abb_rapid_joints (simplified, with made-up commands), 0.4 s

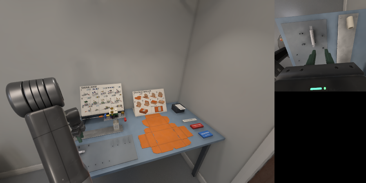R joints -3 37 89 0 54 -62, 546 -38 111, 0 -1 -100, 91 -42 1, 30. Torso joints 416. Camera -96 -58 707, 71 -58 -40, -63 -78 0
MoveAbsJ [-3.3,36.7,89.0,-0.4,54.0,-61.7], v10, fine, tool0;
g_MoveTo 29.9;
Set_torso [416.3];

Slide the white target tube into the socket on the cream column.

MoveAbsJ [-7.6,39.5,94.8,-0.3,45.4,-57.5], v200, fine, tool0;
